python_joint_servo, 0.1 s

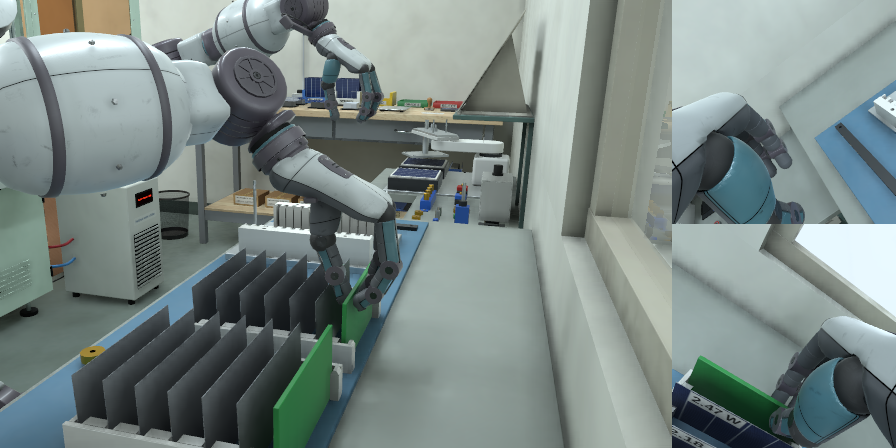R joints 138 55 -95 102 -118 72 -118, 855 -292 88, 6 -2 -100, 98 -18 7, 3, tips 22 46 153, 30 69 155, 6 69 155. L joints 151 65 -95 95 92 -71 16, 799 391 225, -1 0 -100, -97 26 1, 41, tips 22 -27 153, 30 -89 155, 6 -88 155. Torso joints 279. Base. Camera 885 -949 351, -8 96 -27, 100 9 2
right.servo_j([2.406, 0.966, -1.659, 1.783, -2.059, 1.253, -2.067])
right.gripper.move(0.003)
right.move_thumb(0.022, 0.046, 0.153)
right.move_index(0.030, 0.069, 0.155)
right.move_middle(0.006, 0.069, 0.155)
left.servo_j([2.642, 1.128, -1.661, 1.649, 1.610, -1.245, 0.285])
left.gripper.move(0.041)
left.move_thumb(0.022, -0.027, 0.153)
left.move_index(0.030, -0.089, 0.155)
left.move_middle(0.006, -0.088, 0.155)
torso.move(0.279)
base.move(0.000, 0.000, 0.000)

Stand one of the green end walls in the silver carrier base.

right.servo_j([2.414, 0.964, -1.654, 1.780, -2.050, 1.262, -2.074])
right.gripper.move(0.001)
right.move_thumb(0.022, 0.047, 0.153)
right.move_index(0.030, 0.068, 0.155)
right.move_middle(0.006, 0.068, 0.155)
left.move_middle(0.006, -0.089, 0.155)
